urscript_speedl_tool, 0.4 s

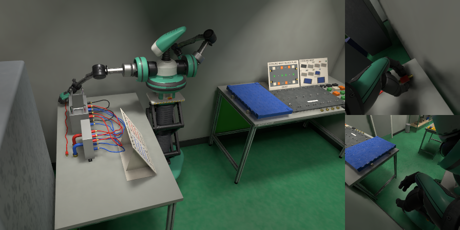R 212 953 2225, 32 87 38, 58 13 -80, 29, tips 15 25 124, 24 69 125, 6 68 125, -10 40 66, -21 39 59. L -838 1228 1908, -12 97 20, 95 5 32, 28, tips 15 -25 124, 24 -68 125, 6 -68 125, -10 -40 66, -21 -39 59. Base. Camera 2093, 4 56 83, 100 -8 0

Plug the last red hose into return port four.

speedl(in_tool([0.000, 0.000, 0.000, 0.00, 0.00, 0.00]), a=5) # right
rq_move(179) # right
set_thumb([0.000, 0.000, 0.000]) # right
set_index([0.000, 0.000, 0.000]) # right
set_middle([0.000, 0.000, 0.000]) # right
set_ring([0.000, 0.000, 0.000]) # right
set_little([0.000, 0.000, 0.000]) # right
speedl(in_tool([0.000, 0.000, 0.004, 0.00, 0.00, 0.00]), a=5) # left
rq_move(212) # left
set_thumb([0.003, -0.027, -0.005]) # left
set_index([-0.003, 0.009, -0.001]) # left
set_middle([0.000, 0.011, -0.003]) # left
set_ring([0.000, -0.001, -0.006]) # left
set_little([0.001, 0.000, -0.006]) # left
set_base([0.000, 0.000, 0.000])
